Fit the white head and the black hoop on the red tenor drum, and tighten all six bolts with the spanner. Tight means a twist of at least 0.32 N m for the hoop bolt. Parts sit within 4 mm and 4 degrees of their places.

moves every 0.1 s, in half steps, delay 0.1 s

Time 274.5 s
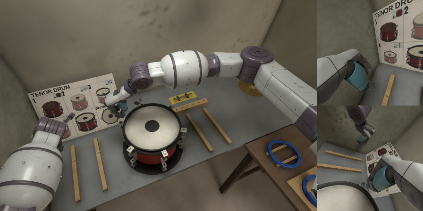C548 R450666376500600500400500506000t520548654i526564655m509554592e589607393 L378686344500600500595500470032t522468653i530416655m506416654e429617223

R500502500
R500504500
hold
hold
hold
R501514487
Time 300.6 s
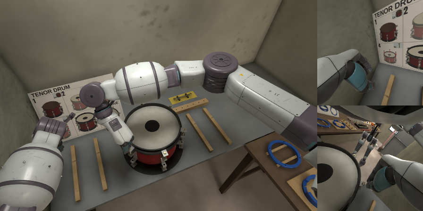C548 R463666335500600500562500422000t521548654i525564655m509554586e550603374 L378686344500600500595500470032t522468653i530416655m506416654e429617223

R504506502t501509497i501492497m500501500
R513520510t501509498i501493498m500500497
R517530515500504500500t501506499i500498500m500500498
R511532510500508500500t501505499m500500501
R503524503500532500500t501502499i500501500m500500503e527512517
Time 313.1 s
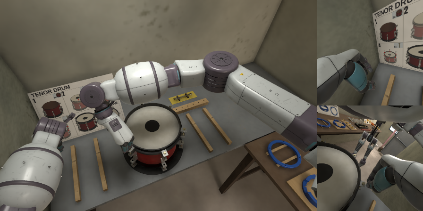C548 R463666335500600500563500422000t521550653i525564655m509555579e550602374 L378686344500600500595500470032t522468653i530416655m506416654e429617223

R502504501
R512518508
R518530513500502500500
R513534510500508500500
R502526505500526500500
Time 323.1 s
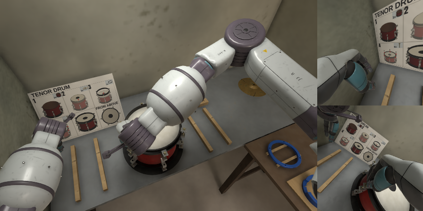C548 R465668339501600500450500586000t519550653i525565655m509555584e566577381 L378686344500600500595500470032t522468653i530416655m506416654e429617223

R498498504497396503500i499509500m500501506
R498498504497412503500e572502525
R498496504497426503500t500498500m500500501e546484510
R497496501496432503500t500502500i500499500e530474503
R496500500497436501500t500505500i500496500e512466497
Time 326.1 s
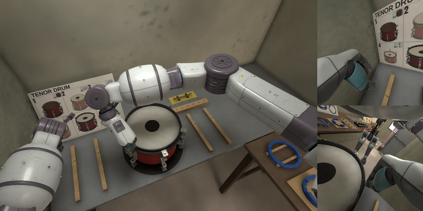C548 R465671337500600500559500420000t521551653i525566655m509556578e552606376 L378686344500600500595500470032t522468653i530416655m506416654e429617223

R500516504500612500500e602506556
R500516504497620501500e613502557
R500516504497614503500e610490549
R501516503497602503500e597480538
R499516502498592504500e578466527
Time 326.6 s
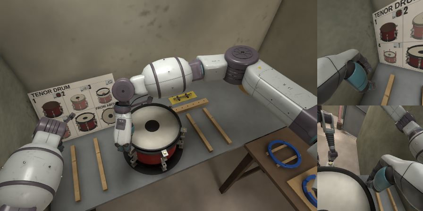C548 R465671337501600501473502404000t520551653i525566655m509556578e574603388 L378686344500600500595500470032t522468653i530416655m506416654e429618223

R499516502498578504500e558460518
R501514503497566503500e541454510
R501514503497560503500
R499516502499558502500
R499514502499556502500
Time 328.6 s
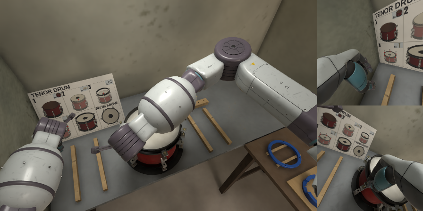C548 R466671338498600498502502600000t519553652i525567655m509555585e556590378 L378686344500600500595500470032t522468653i530416655m506416654e429617223

R498484504503458499500i501493498e522440504
R503484503501410498500i501493498e568454534
R506488505500386500500t502502499i501497499m500500502e598468550
R505492504499380502500t501495500i499504500m500500505e613480555
R500498504499384502500t501490500i499508500m500500507e612498552
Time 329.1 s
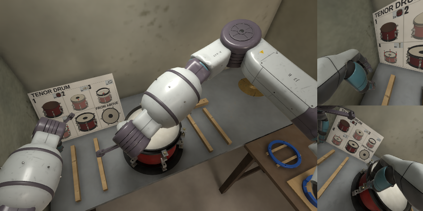C548 R465668339501600500462500592000t520551653i525567655m509554585e563576379 L378686344500600500595500470032t522468653i530416655m506416654e429617223

R498498504499392502500i499508500m500500506e603504544
R497498503497404503500i499506500
R497496503497418503500e567498522
R498498504496426503500e540474505
R496496503497432501500t500503500i500497500e521460497
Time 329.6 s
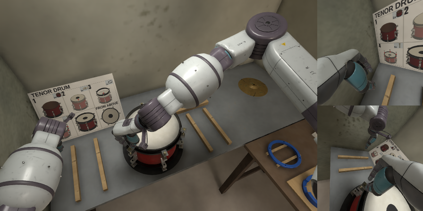C548 R465668339501600501404501526003t521541653i524575655m509554593e584576388 L378686344500600500595500470032t522468653i530416655m506416654e429617223

R495496502497440501500t500505500i500495500e509464495
R496502500496446500500
R492494503497450503500t500504500i501495500e511524510
R495500502497450501500t500503500i501495500e516574523
R497500501498448499500t500503500i501495500e512618527
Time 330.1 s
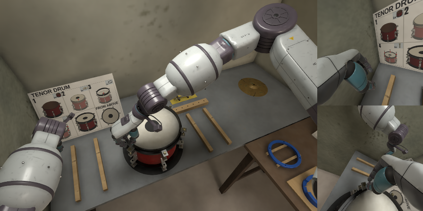C548 R464667339500600501404500473000t521546653i524570655m509554593e587571388 L378686344500600500595500470032t522468653i530416655m506416654e429617223

R497500501498442499500t500503500i500496500e501624521
R496502500498438499500t500504500
R493498497497434501500t500501499i500497499
R493498492498426499500t500506498i501492497m500500498e451556486
R494500493499416497500t501510497i502488496m500499496e431546477
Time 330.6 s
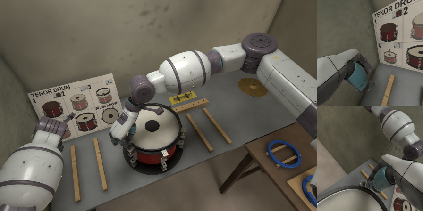C548 R463667339500600501430500428000t521549653i525566656m509554593e586596392 L378686344500600500595500470032t522468653i530416655m506416654e429617223

R493496492499406497500t501513497i502487496e411534468
R494502489499394497500t501512496m500500496e395528456
R494498489501398498500m500500496e395514451
R495496491501438498500t501506498i501495498m500500496e432500466
R501500494502478496500t501507498m500500497e470498484
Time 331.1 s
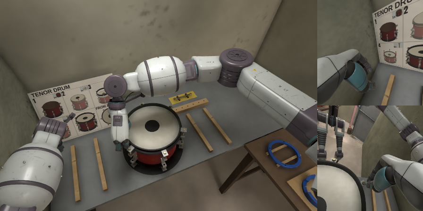C548 R462667338499600499500499400000t521549653i525564655m509554588e565605383 L378686344500600500595500470032t522468653i530416655m506416654e429617223

Rt502511497i502491497m500501497
Rt502513496i502488496m500501497
Rm500500497
Rm500500497
R497500501m500501497
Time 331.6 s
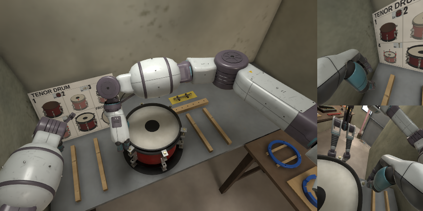C548 R463667337500600500518500402000t521550653i525565655m509555582e561605381 L378686344500600500595500470032t522468653i530416655m506416654e429617223

R499502502
Rm500501498
hold
hold
R513514501
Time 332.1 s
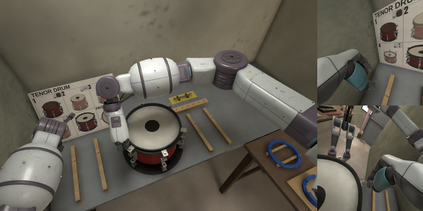C548 R462667337500600500518500402000t521550653i525565655m509556579e561605381 L378686344500600500595500470032t522468653i530416655m506416654e429617223

R521528503
R518534504500506500500
R506528501500516500500
R502520501500542500500e539502520
R501520503500568500500e561496530
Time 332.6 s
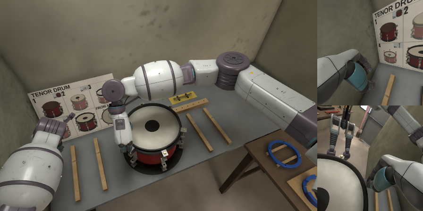C548 R465671337500600500515500401000t521550653i525564655m509556579e565608383 L378686344500600500595500470032t522468653i530416655m506416654e429617223

R500518504500582500500t502512496i502490496e577492534
R500518504500584500500e574484530
R500518504497584501500t502513496i502489496e571474527
R501518503497584501500e563460521
R501518503499576502500e547452513
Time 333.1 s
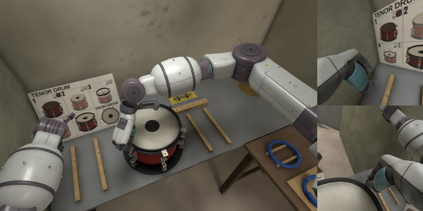C548 R465671337501600501447501415000t520550653i526564655m509556579e581602391 L378686344500600500595500470032t522468653i530416655m506416654e429618223

R501518503499566502500e532448506
R501518503499560502500
R501518503499558502500
R501518503500556500500e508488502
R501518503501556498500e510536507
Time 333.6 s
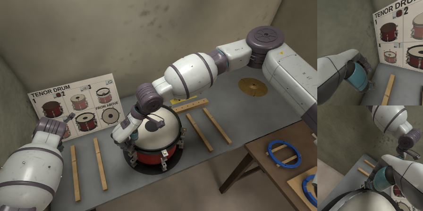C548 R465671338500600499408500460000t519550653i526563655m509556579e589587392 L378686344500600500595500470032t522468653i530416655m506416654e429617223

R501518503503562499500e509568509
R500518504502570501500e497558503
R501518503502578501500e478538496
R502518501502584501500e459524490
R502518501503586499500t503507498i501491497m500500501e443520485
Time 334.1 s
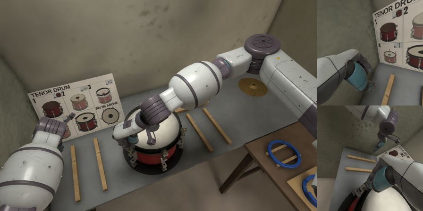C548 R465671338500600499402500517000t519551653i526564655m509556579e589596393 L378686344500600500595500470032t522468653i530416655m506416654e429617223

R500518500503586499500t503505499i500492498m500499503e429518478
R501518498501586498500m500499504e420516472
R501516498501582498500i501491497m500499504e419516469
R501506498503558497500m500500503
R501492498503526497500m500500502
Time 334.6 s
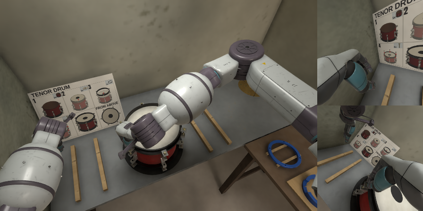C548 R465671339499600498441501580000t518552653i525565655m509555582e573599387 L378686344500600500595500470032t522468653i530416655m506416654e429617223

R508476502t504506498i502491497m500500502
R518460508t502502500i500501501m500499504
R518466508m500500506
Rm500500506
hold
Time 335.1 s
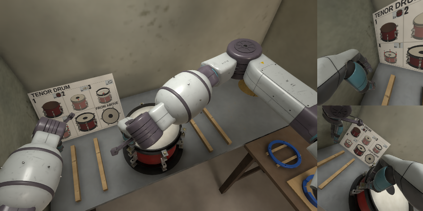C548 R468665340499600500450500587000t520548654i525564655m509554587e573597387 L378686344500600500595500470032t522468653i530416655m506416654e429617223

Rt502503499m500500503
hold
R498506499
R490526493t502505499i500497499e484508492
R483544490500502500500t502506499i500496499m500500499e475518488
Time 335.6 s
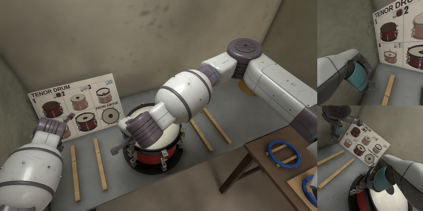C548 R468665340500600500450500587000t520549654i525565655m509554592e572597387 L378686344500600500595500470032t522468653i530416655m506416654e429617223

R485544493500508500500e476522489
R495532497500520500500t502502499i500501500e475522488
R500520500500548500500t503512496i502486495m500500498e456522480
R502520501500572500500t504507498i502490497m500500496e431498463
R498520499501582498500e420454454
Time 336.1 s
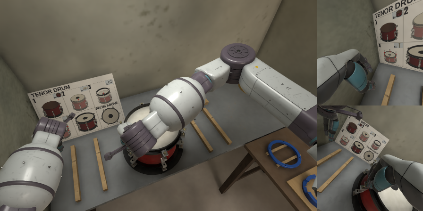C548 R466671338499600499466500594000t519551653i525566655m509554591e565601384 L378686344500600500595500470032t522468653i530416655m506416654e429617223

R498514499502574496500t504506499m500500496e424424449
R498502499502544496500e451426462
R502486501501516498500i501490497m500500498e481432478
R513468500e500428487
R521460499t503501500i499500500m500500502e510428492
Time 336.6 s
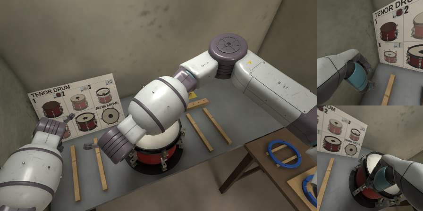C548 R466671338499600500513500599000t518552653i526565655m509554586e552585374 L378686344500600500595500470032t522468653i530416655m506416654e429618223

R517472497m500500504e509456495
R507490499m500500505
Rt503503499i501497499m500500504
hold
Rt503506498i501493498
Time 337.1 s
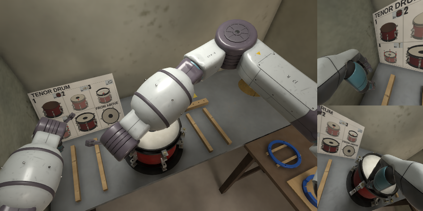C548 R469665338499600500513500599000t519550654i525566656m509554590e553576373 L378686344500600500595500470032t522468653i530416655m506416654e429617223

Rt503511496i501488496m500500496
R503496499t503512497i502488496
Rt503508498i502492497
Rt503509497i501491497m500500496
Rt503508498i501492498m500500496
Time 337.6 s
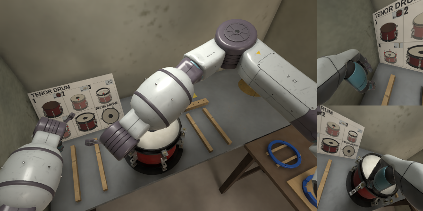C548 R469665338499600500514500599000t519551653i526565655m509554588e554575373 L378686344500600500595500470032t522468653i530416655m506416654e429617223

Rt503510497i501490497m500500496
Rt503508498i501491497m500500497
Rt503501500i499500500m500500502
Rm500500505
Rm500500507
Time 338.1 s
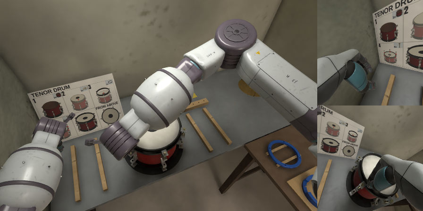C548 R469665338500600500514500599000t519550654i525564655m509554583e554575373 L378686344500600500595500470032t522468653i530416655m506416654e429617223

Rt502503499i500498499m500500506
Rt502504499i500497499
R501494498500496500500t502508498i501492498m500500501
R505478498500482500500t503512496i502488496m500500496
R511464496500466500500t503509497i502491497
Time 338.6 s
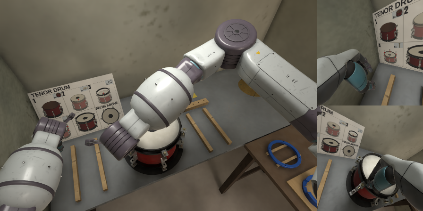C548 R469665338500600500513500599000t519550653i525566655m509554591e554575374 L378686344500600500595500470032t522468653i530416655m506416654e429617223

R517456497500448500500t502501500i500501500e556458522
R520456496500436500500i499502501m500500501e571462528
R521454497500432500500m500500504e581470533
R520456494497432501500i500501500e590478535
R520456496497430501500t502509498i501492498e597478534
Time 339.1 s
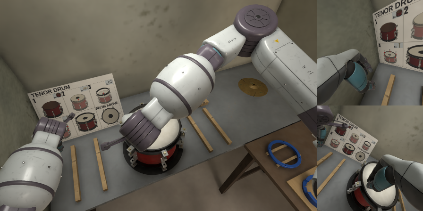C548 R473654337500600501467500594000t520549654i525566655m509554589e568566379 L378686344500600500595500470032t522468653i530416655m506416654e429617223

R521458497497430501500t503510497i502490497m500500498e599488533
R521454497499430502500t503511497i502490497m500500496e598496530
R522460495497430501500t502507498i501493498e596502527
R520466496497430501500t502505498i500494498m500500497
R519472498497430501500t502504499i500496499m500500499
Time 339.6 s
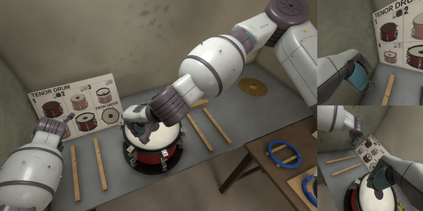C548 R478643336500600501417500556000t520551654i525566655m509554587e592563387 L378686344500600500595500470032t522468653i530416655m506416654e429617223

R519482498497430501500t502501500i500499500m500500502e573522518
R519492498497430501500m500500504e561524515
R520496496497430501500m500500505e550526512
R520502496496430498500t502507498i501494498m500500503
R519504498496430498500t502508498i501493498m500500499
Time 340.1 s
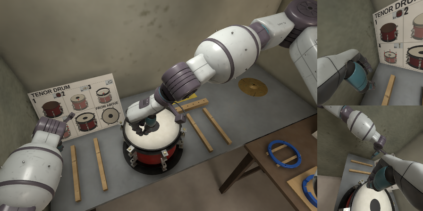C548 R483638334500600502400500497000t520549654i525566655m509554590e609567391 L378686344500600500595500470032t522468653i530416655m506416654e429617223

R514498498496430500500i501493498m500500497
R517502497496430498500t502508497i501492497m500500496
R520506496496430498500t501501500i500499500m500500498e487552509
R518508495498430499500t502503499i501497499m500500501e477550507
R518514495498430499500t502510497i501491497m500500499e467548505
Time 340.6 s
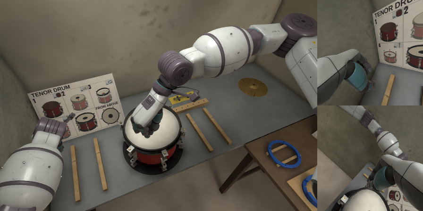C548 R488638333500600501421500438000t520550654i525565655m509554588e611580395 L378686344500600500595500470032t522468653i530416655m506416654e429617223

R519526493497430497500t502509497i501491497m500500498e459548503
R518532495497430497500t502510497i501491497m500500496e453544500
R518540495499430497500m500500497e446544497
R519546493499430497500m500501497e445538494
R520548494500430496500
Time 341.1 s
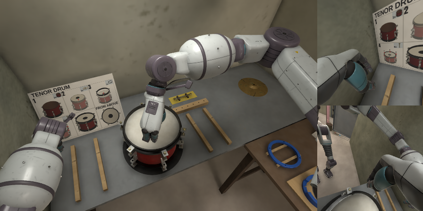C548 R493645332499600500473500404000t520551653i525565655m509554585e602591395 L378686344500600500595500470032t522468653i530416655m506416654e429617223

R520546496502430496500m500501498
R519550493502430496500m500500499e437530488
R519548493501432498500e442522486
R518544495501436498500e447518486
R515538496501444498500e451514486
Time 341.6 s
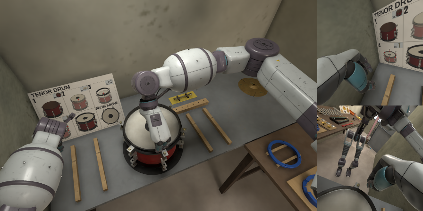C548 R499657331499600500535500406000t520551653i525565655m509555582e589600393 L378687344500600500595500470032t522468653i530416655m506416654e429618223

R511542496502460496500
R505536498502476496500
R503522499
R503508499501496498500
hold
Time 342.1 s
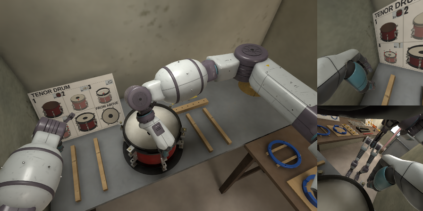C548 R501666331500600500562500422000t520551653i525565655m509555582e582604391 L378686344500600500595500470032t522468653i530416655m506416654e429617223

hold
hold
hold
hold
R508514506
R517526510500502500500
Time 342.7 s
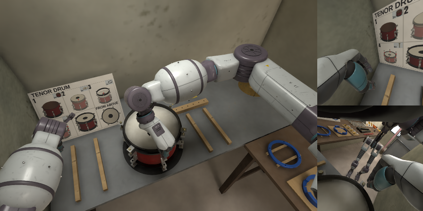C548 R501666330500600500563500422000t520551653i525565655m509555582e581604391 L378686344500600500595500470032t522468653i530416655m506416654e429617223

R515532509500506500500
R505528504500518500500e522510506
R497518501500556500500e551504513
R497518501500596500500e594506521
R499518502500616500500t503510497i502486495m500500499e617506524
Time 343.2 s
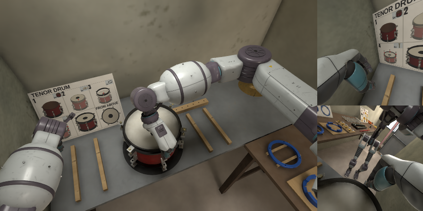C548 R503670332500600500554500416000t519552653i525566655m509555582e588606392 L378686344500600500595500470032t522468653i530416655m506416654e429617223

R500518504499618502500t503507498i502489497m500500501e621500519
R500516504497608503500e613492513
R500516504496596503500m500500502e596486507
R501516503496586503500m500500502e578484503
R501516503496576503500e559482501
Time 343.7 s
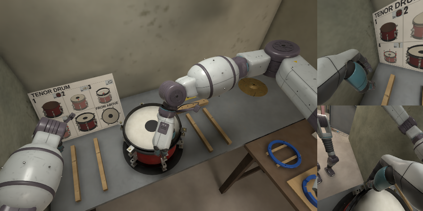C548 R503670332501600501453502412000t519552653i525566656m509555583e614602397 L378686344500600500595500470032t522468653i530416655m506416654e429617223

R503516504496568503500
R504516502499566502500
R502516501499566502500e529506498
R502516501500564500500e520520500
R504518502500564500500e506522501
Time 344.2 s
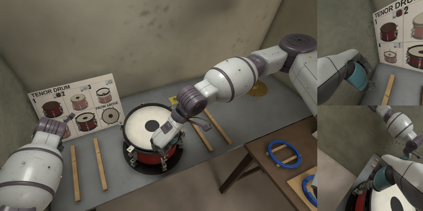C548 R502670333500600500410500457000t519552653i525566656m509555585e625598397 L378686344500600500595500470032t522468653i530416655m506416654e429617223

R502518501500566500500
R502516501500572500500
R502516501500578500500
R503516499500584500500e443530500
R503516499500592500500e417522499
